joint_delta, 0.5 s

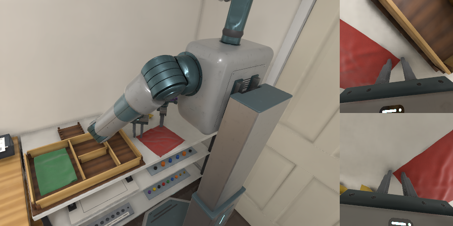R joints 45 29 -79 88 51 -77 6, 537 -152 3, 0 0 -100, -81 59 0, 33. L joints 36 19 -69 89 40 -87 24, 507 63 3, 0 0 -100, 60 80 0, 34. Torso joints 929. Base. Camera -319 550 855, 62 -56 -56, -60 -79 12

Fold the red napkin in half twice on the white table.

R499497499493503504496493 L501496498494498498501493 T499 B500500500
